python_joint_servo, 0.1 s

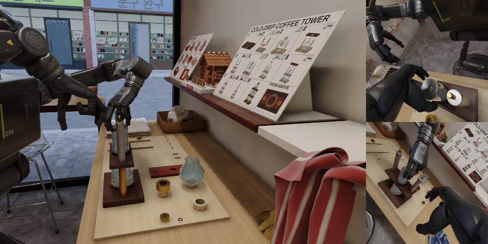R joints 143 56 -104 130 103 -65 42, 362 -131 1092, 0 0 -100, 82 57 0, 73, tips 15 3 124, 24 91 125, 6 91 125, -10 41 65, -22 39 59. L joints 113 35 -95 94 138 -76 -64, 412 63 1030, 0 0 -100, 50 86 0, 70, tips 15 -4 125, 24 -89 126, 6 -89 125, -10 -40 64, -22 -40 56. Torso joints 237. Base. Camera 642 -770 1281, 0 96 -27, 100 1 2
right.servo_j([2.493, 0.979, -1.817, 2.271, 1.792, -1.126, 0.727])
right.gripper.move(0.073)
right.move_thumb(0.015, 0.003, 0.124)
right.move_index(0.024, 0.091, 0.125)
right.move_middle(0.006, 0.091, 0.125)
right.move_ring(-0.010, 0.041, 0.065)
right.move_little(-0.022, 0.039, 0.059)
left.servo_j([1.980, 0.613, -1.664, 1.642, 2.409, -1.333, -1.121])
left.gripper.move(0.070)
left.move_thumb(0.015, -0.004, 0.125)
left.move_index(0.024, -0.089, 0.126)
left.move_middle(0.006, -0.089, 0.125)
left.move_ring(-0.010, -0.040, 0.064)
left.move_little(-0.022, -0.040, 0.056)
torso.move(0.237)
base.move(0.000, 0.000, 0.000)

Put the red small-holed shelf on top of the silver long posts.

right.servo_j([2.499, 0.979, -1.813, 2.269, 1.799, -1.131, 0.725])
right.move_middle(0.006, 0.090, 0.125)
right.move_little(-0.021, 0.039, 0.059)
left.servo_j([2.020, 0.605, -1.645, 1.619, 2.439, -1.373, -1.104])
left.move_ring(-0.010, -0.040, 0.065)
left.move_little(-0.021, -0.040, 0.058)
torso.move(0.235)
